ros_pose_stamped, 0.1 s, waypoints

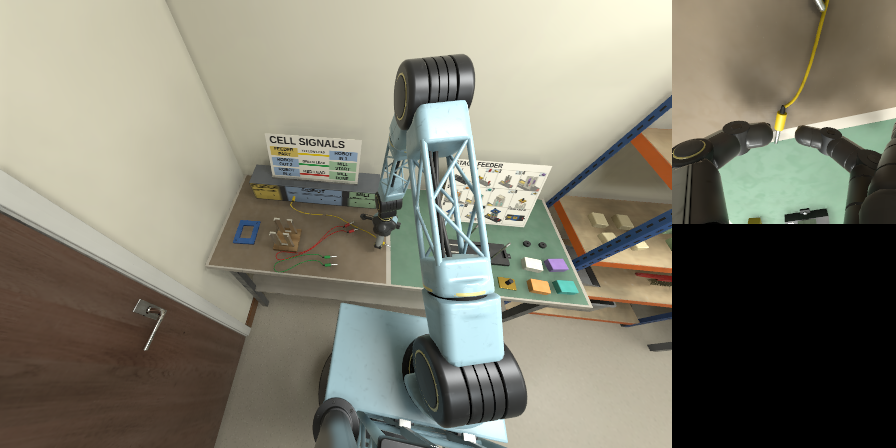R 591 105 41, 2 -7 -100, 98 -21 3, 23, tips 0 -24 158, 30 125 157, 0 22 160, -30 125 157. Camera 9 215 1008, 54 9 -84, 17 -98 0
pose: {position: {x: 0.5910, y: 0.1047, z: 0.0412}, orientation: {x: 0.776, y: 0.629, z: -0.015, w: 0.034}}
gripper: {position: 0.0229}
thumb: {thumb_x: 0.0000, thumb_y: -0.0242, thumb_z: 0.1581}
index: {index_x: 0.0303, index_y: 0.1245, index_z: 0.1571}
middle: {middle_x: 0.0000, middle_y: 0.0220, middle_z: 0.1600}
ring: {ring_x: -0.0303, ring_y: 0.1247, ring_z: 0.1568}

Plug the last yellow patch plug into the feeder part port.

pose: {position: {x: 0.5909, y: 0.1048, z: 0.0212}, orientation: {x: 0.775, y: 0.630, z: -0.015, w: 0.035}}
thumb: {thumb_x: 0.0000, thumb_y: -0.0248, thumb_z: 0.1578}
index: {index_x: 0.0303, index_y: 0.1254, index_z: 0.1568}
middle: {middle_x: 0.0000, middle_y: 0.0227, middle_z: 0.1600}
ring: {ring_x: -0.0303, ring_y: 0.1240, ring_z: 0.1572}
